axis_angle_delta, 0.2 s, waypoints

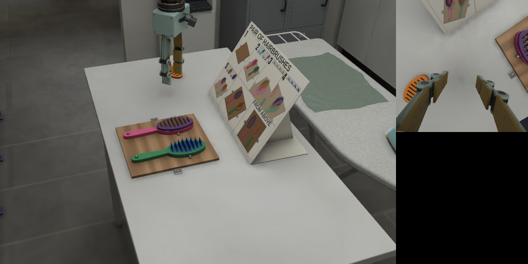R 954 336 973, -1 0 -100, -68 -73 1, 75. Base. Camera 577 -1038 1779, 26 76 -60, 95 -32 1

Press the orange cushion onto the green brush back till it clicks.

position: 1.2 4.5 -0.1; rotation: 0.04 -0.03 -1.00 8.7
base: 0.0 0.0 0.0
